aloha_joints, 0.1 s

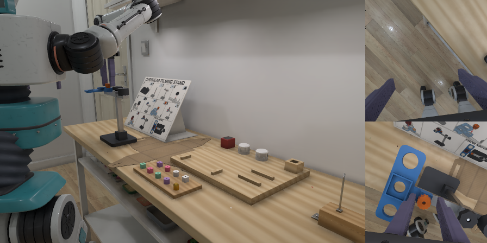R joints -52 145 60 90 120 -85 87, 486 -206 258, 0 -2 -100, -66 -75 1, 43. L joints 88 17 -63 79 83 -115 59, 508 92 247, 0 0 -100, 0 -100 0, 128. Torso joints 316. Base. Camera -729 -469 359, 97 -5 -23, -6 -100 -1
[1.541, 0.302, -1.108, 1.370, 1.443, -2.009, 1.034, 1.00, -0.909, 2.531, 1.046, 1.579, 2.086, -1.485, 1.524, 0.33, 0.316, 0.000, 0.000, 0.000]

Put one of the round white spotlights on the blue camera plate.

[1.541, 0.303, -1.107, 1.373, 1.444, -2.009, 1.035, 1.00, -0.889, 2.526, 1.049, 1.587, 2.097, -1.501, 1.531, 0.33, 0.316, 0.000, 0.000, 0.000]
